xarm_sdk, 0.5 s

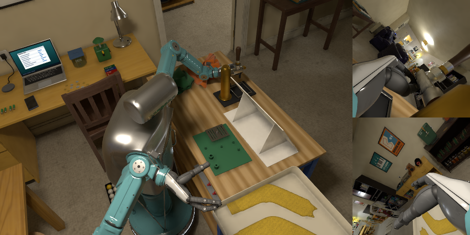R 408 -358 481, 93 37 1, 35 -89 -29, 96, tips 15 -12 123, 21 106 124, 4 106 125. L 479 563 163, 77 -62 15, -63 -78 0, 5, tips 15 -31 124, 16 -59 125, 7 -44 65. Base. Camera 461 -762 1223, -20 65 -73, 98 18 -11
right.set_servo_cartesian([407.9, -357.8, 480.8, -88.9, -73.1, -69.5])
right.set_gripper_position(850)
right.move_thumb(15.0, -11.9, 123.1)
right.move_index(21.2, 105.6, 124.3)
right.move_middle(4.0, 106.2, 125.3)
left.set_servo_cartesian([479.1, 563.3, 163.4, 0.6, -81.3, 140.6])
left.set_gripper_position(47)
left.move_thumb(15.5, -31.0, 123.8)
left.move_index(15.7, -59.0, 124.6)
left.move_middle(6.8, -43.7, 65.1)
base.move(0.0, 0.0, 0.0)

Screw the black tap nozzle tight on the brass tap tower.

right.set_servo_cartesian([407.9, -357.7, 480.9, -89.4, -73.0, -69.0])
left.set_servo_cartesian([479.8, 563.4, 163.6, 2.4, -80.9, 139.0])
left.set_gripper_position(0)
left.move_thumb(17.9, -52.8, 116.0)
left.move_index(19.7, -36.8, 114.4)
left.move_middle(6.8, -44.7, 62.5)
